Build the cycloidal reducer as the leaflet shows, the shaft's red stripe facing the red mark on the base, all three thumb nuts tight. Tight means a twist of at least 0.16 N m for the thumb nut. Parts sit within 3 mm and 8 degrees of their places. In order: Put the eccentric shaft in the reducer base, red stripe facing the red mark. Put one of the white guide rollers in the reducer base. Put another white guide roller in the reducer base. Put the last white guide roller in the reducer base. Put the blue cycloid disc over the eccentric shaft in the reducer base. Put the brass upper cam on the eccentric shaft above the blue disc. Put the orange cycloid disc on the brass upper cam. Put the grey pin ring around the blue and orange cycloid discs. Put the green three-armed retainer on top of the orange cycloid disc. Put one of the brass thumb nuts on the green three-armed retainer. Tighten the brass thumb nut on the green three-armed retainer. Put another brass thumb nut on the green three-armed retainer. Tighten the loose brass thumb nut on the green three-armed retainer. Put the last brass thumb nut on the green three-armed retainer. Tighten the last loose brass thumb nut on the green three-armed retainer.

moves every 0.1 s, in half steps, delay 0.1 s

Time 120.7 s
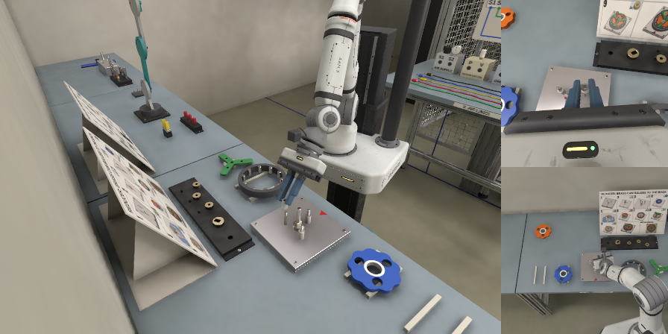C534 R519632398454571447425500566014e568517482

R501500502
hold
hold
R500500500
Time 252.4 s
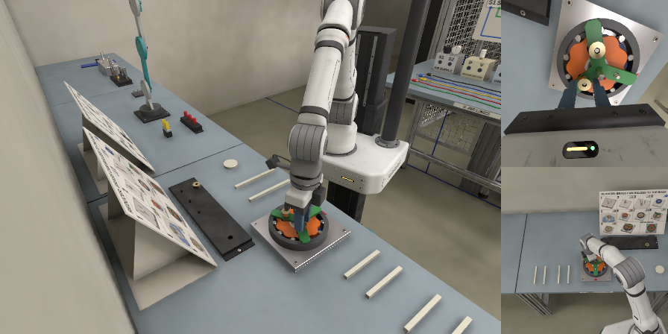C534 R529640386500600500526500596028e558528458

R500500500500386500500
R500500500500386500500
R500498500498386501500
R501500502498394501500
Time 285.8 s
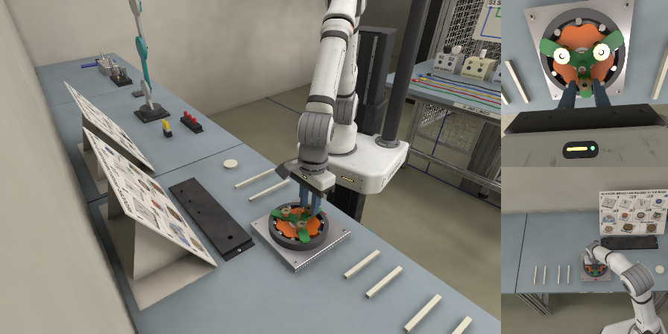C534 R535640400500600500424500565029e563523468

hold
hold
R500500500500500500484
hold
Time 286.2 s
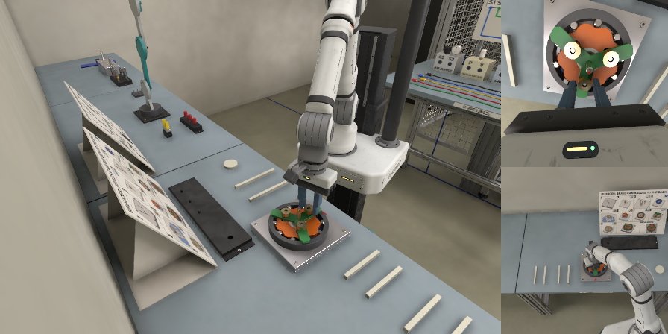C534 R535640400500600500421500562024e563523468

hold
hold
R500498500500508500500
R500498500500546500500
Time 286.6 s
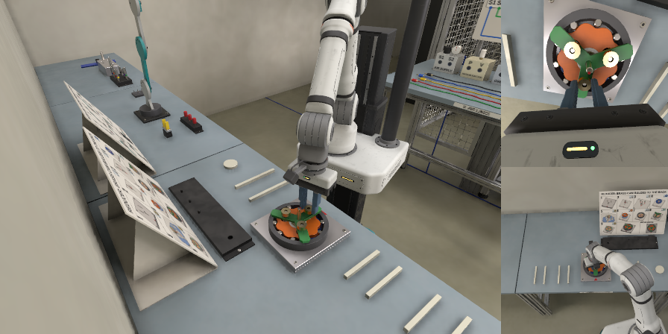C534 R535640400500600500422500563023e563523468

R500498500500588500500
R500498500500610500500
R500498500500612500500
R500498500500614500500
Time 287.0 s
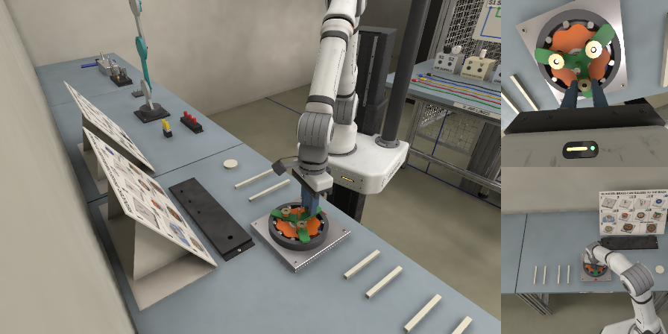C534 R535640400500600500481500598023e563523468

R500498500500614500500
R500498500500614500500
R500498500500614500500
R500498500500614500500
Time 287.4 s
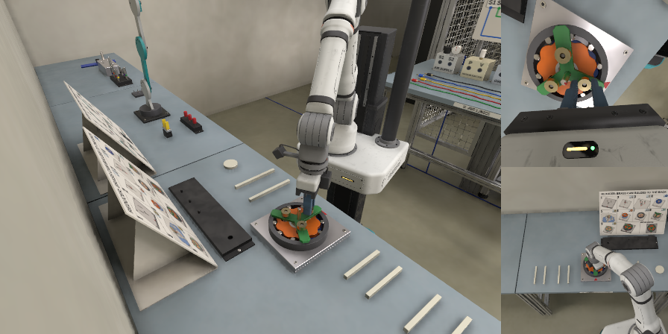C534 R535640400500600500559500581023e563523468

R500498500499614498500
R500498500499614498500
R500498500500614500500
R500498500500614500500
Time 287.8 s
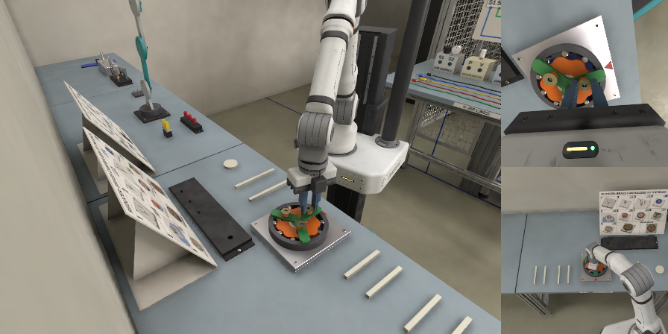C534 R535640400500600500600500503023e563523468

R500498500499616498500
R500498500499616498500
R500498500499614498500
R500498500499614498500
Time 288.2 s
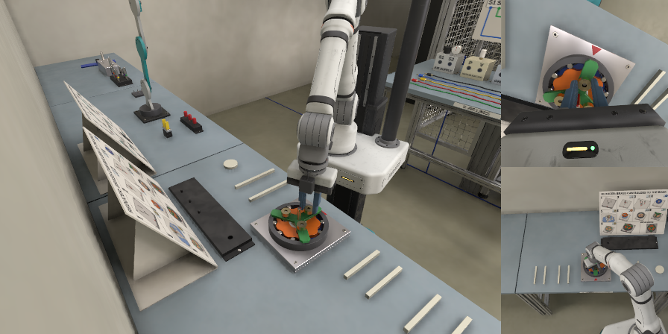C534 R535640400500600500577500436023e563523467

R500498500499614498500
R500498500500614500500
R500498500500614500500
R500498500498614501500
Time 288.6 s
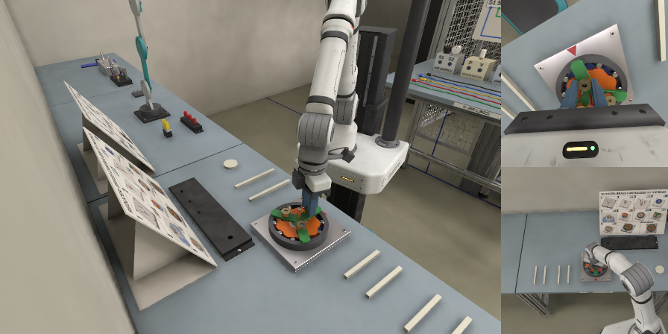C534 R535640400500600500506500400023e563523467

R500498500498614501500
R500498500499614498500
R500498500499614498500
R500498500500614500500
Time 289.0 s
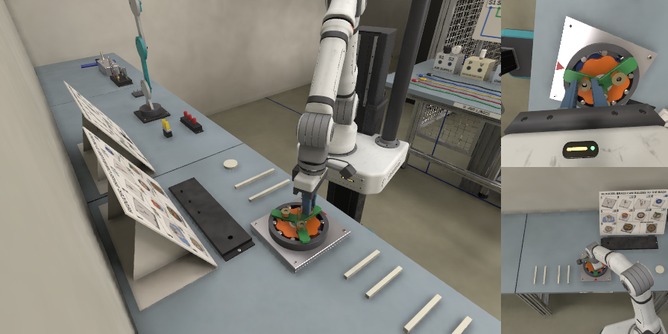C534 R535640400501600500432500427023e562523467

R500498500500614500500
R500498500500614500500
R500498500500608500515
R500498500500570500506
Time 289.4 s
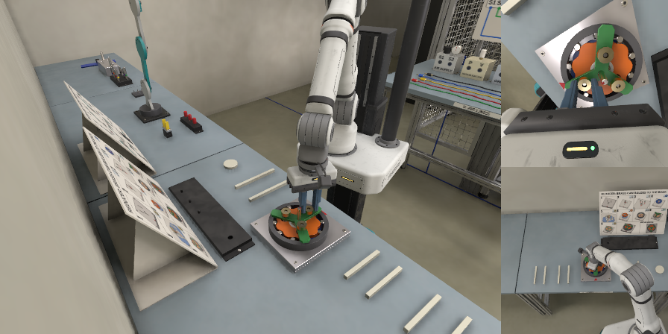C534 R535640400500600500400500498023e563523467

hold
hold
hold
hold
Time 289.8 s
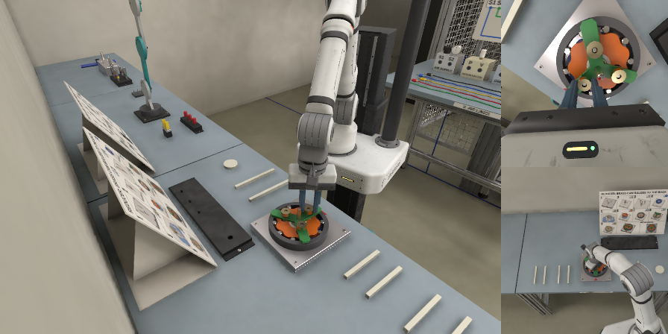C534 R535640400500600500401500510023e563523467

hold
hold
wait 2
R500500500500458500500
R500500500500416500500
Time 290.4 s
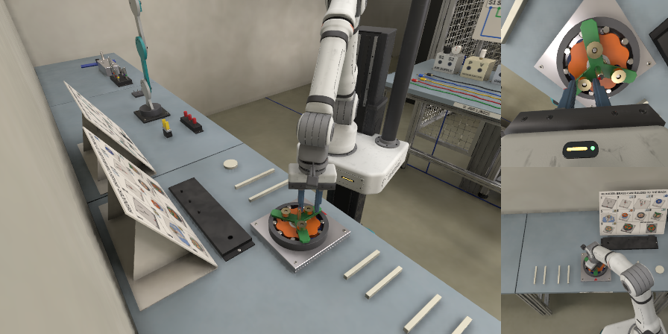C534 R535640400500600500400500508029e563523468

R500500500500394500500
R500500500500392500500
R500498500500392500500
R500498500500392500500
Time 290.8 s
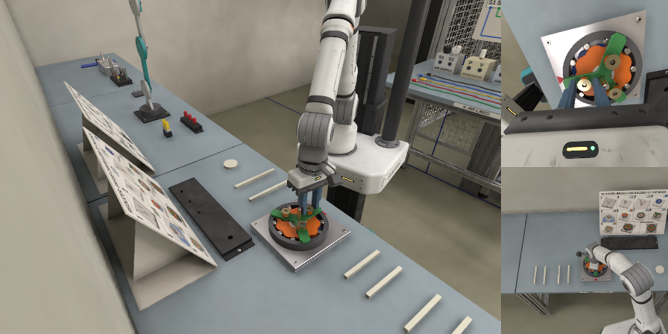C534 R535640400500600500428500431029e563523467

R501500502500392500500
R501500502500392500500
R500500500500394500500
R500498500500394500500
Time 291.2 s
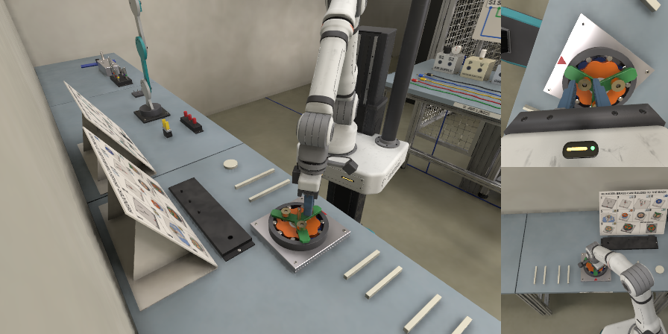C534 R535640400500600500487500401029e563523468

R500500500500392500500
R500500500498392501500
R500500500498392501500
R500498500501392502500
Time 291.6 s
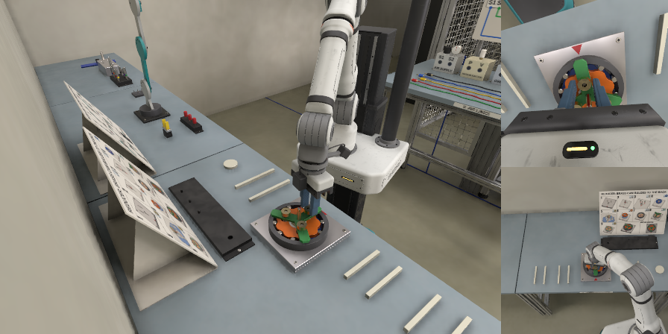C534 R535640400500600500559499420029e563523468

R500500500501392502500
R502500499500392500500
R501500502500394500500
R500498500500394500500
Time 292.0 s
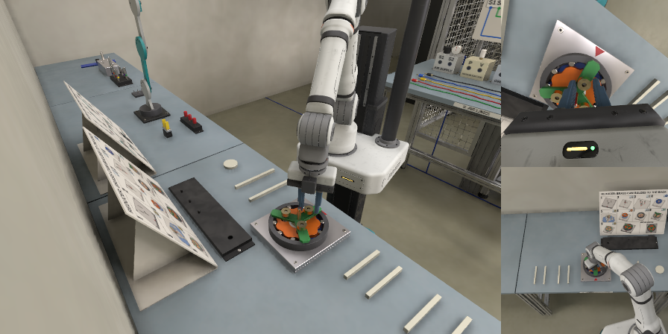C534 R535640400500600500599500484029e563523468

R500500500501392502500
R500500500501392502500
R501500502500392500500
R500500500500392500500
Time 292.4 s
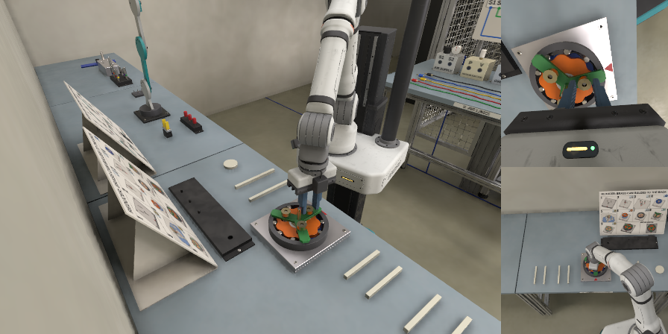C534 R535640400500600500576500565029e563523468

R500500500500392500500
R500500500500392500500
R500498500500392500500
R500498500498400501500
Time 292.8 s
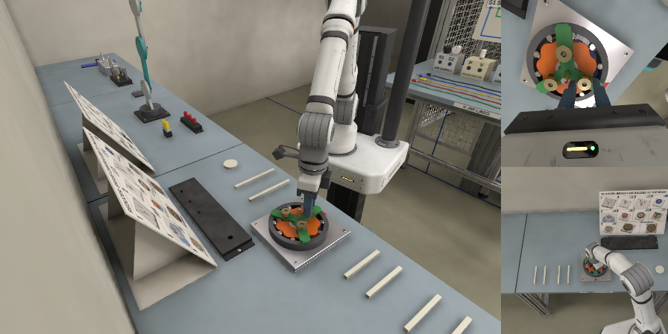C534 R535640400500600500519500598029e563523467

R500500500498436501500
R500500500500474500500
hold
R500500500500500500484
